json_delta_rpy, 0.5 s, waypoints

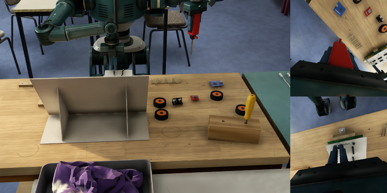R 342 -14 87, 0 0 -100, -2 100 0, 8. L 275 376 264, 0 0 -100, 58 -81 0, 42. Base. Camera 1806 93 844, -84 3 -54, 3 100 0

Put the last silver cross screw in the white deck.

{"right": {"position": {"x": -2.0, "y": 0.1, "z": -2.0}, "rotation": {"roll": 0.3, "pitch": -0.1, "yaw": 0.6}, "grip": 0.05}, "left": {"position": {"x": 0.3, "y": 0.0, "z": 1.7}, "grip": 0.29}, "base": {"forward": -0.1, "left": 0.1, "turn_left": 0.0}}
